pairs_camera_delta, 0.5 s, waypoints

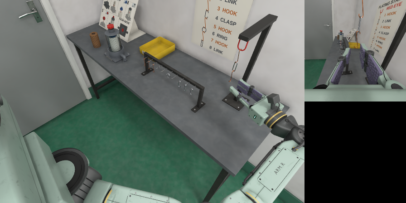R 318 -48 674, -45 -65 61, 88 -46 15, 26. Base. Camera 738, -5 -66 -75

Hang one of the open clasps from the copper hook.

position x=-66 y=+16 z=+17 rotation rx=+1.4 ry=+19.4 rz=+25.6 | base forward=+0 left=+0 turn_left=+0.0
